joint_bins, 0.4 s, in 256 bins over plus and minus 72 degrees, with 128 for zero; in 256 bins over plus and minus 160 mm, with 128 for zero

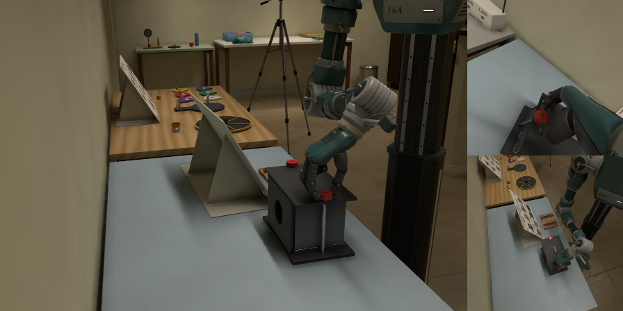R joints 2 9 -46 112 -30 -102 78, 383 -32 163, 0 0 -100, 77 -63 0, 22, tips 11 28 124, 25 66 125, 7 63 126, -10 43 56, -22 42 51. Torso joints 902. Base. Camera 1208 411 575, -72 -61 -33, -64 77 -2

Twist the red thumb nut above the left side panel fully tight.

128 128 128 128 128 128 128 100 129 120 129 128 136 129 129 138 128 128 127 130 128 128 130 128 128 128 128
